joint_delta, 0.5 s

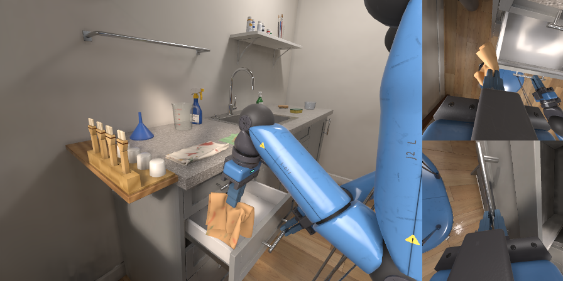R joints -46 -35 99 -31 -28 -27, 278 -87 653, 60 28 -75, 78 0 63, 12. L joints -9 -17 142 -2 -114 9, 335 184 892, 21 1 -98, 2 -100 0, 3. Torso joints 649. Base. Camera 78 554 1199, 64 -70 -31, -73 -68 1

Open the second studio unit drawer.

R487499501485500532488 L502499501501501499497 B500500500
